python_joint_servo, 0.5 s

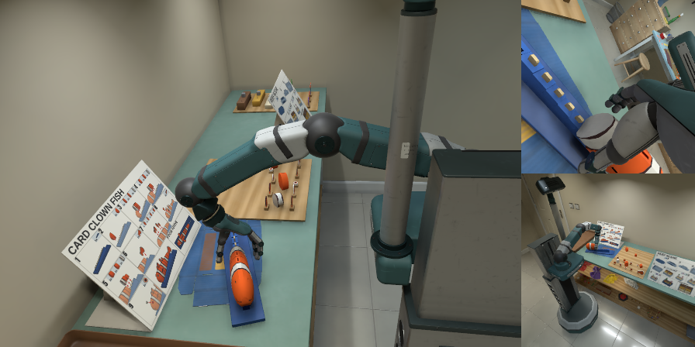R joints -94 64 55 93 158, 19 554 908, -23 3 -97, 37 -92 -11, 88, tips 15 -5 125, 24 97 125, 7 98 126. Torso joints 673. Base. Camera -714 297 1637, 83 19 -52, 17 -98 -9
arm.servo_j([-1.647, 1.123, 0.964, 1.618, 2.757])
arm.gripper.move(0.088)
arm.move_thumb(0.015, -0.005, 0.125)
arm.move_index(0.024, 0.097, 0.125)
arm.move_middle(0.007, 0.098, 0.126)
torso.move(0.673)
base.move(0.000, 0.000, 0.000)

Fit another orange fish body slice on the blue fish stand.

arm.servo_j([-1.646, 1.093, 0.969, 1.643, 2.757])
arm.gripper.move(0.090)
arm.move_thumb(0.015, -0.006, 0.125)
arm.move_index(0.024, 0.099, 0.125)
arm.move_middle(0.007, 0.099, 0.125)
base.move(0.000, 0.000, -0.001)
